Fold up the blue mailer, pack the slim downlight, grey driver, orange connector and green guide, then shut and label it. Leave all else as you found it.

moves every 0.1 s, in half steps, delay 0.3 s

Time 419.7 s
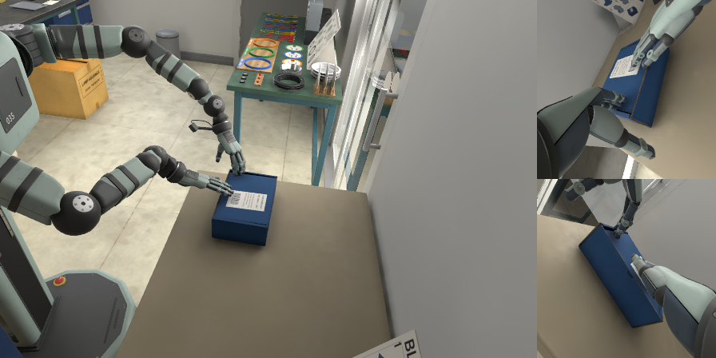C539 R473687453522598498597479508025t547587562i522621581m504628587r486622582e417637380 L486681487496600493428502569081t512510603i518412604m504410605r489410602e412597521

R561506473
R538514485
R517524494 Lm499503500
R508522498
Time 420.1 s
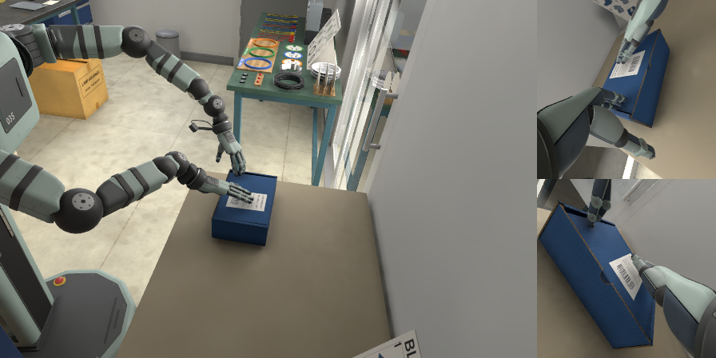C539 R489687446521598498597479508025t547587562i522621581m504627588r486622582e419634380 L486681487496600493428502569081t512510603i518412604m504410605r489410602e412597521

R503514499m500502497
hold
Rm500501498 Lm500503501
hold
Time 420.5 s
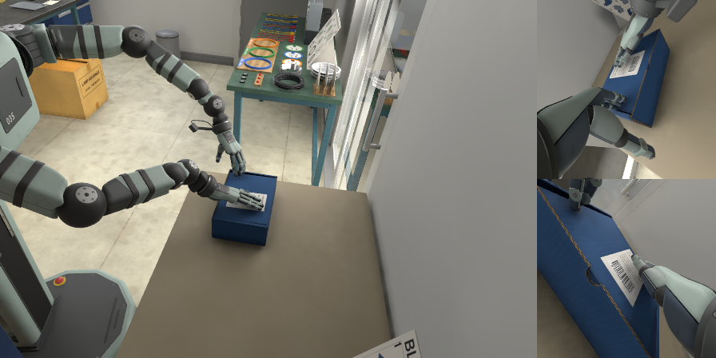C539 R495691444522598499597478508025t547587562i522621581m503628587r486622582e420633382 L486682487496600493428502569081t512510603i518412604m503410605r489410602e412597521

hold
Rm501501498 Lm500504502
Rm501501498
Rm501501497
R494504499501500503500m501501497
R486504501505500503500m500501497
R475504504507500504500m500500497 Lm500503501
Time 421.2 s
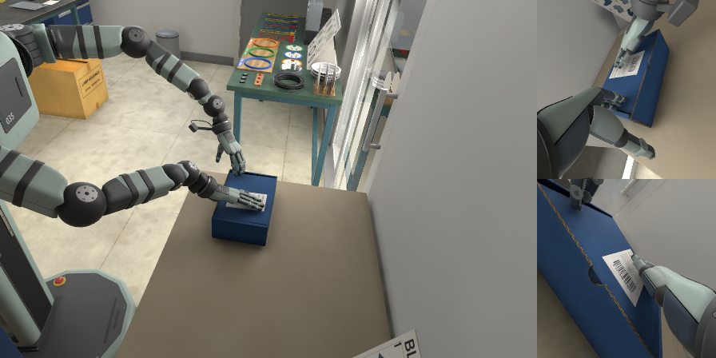C539 R495691444523597498597478508025t547587562i522621581m504629586r486622582e420633382 L486681487496600493428502569081t512510603i518412604m503410605r489410602e412597521

R465502505m500500497 L496506500m500503501
R458502506m500501496r500501499
R456502505m500497500
R458502506m500497504e487516490
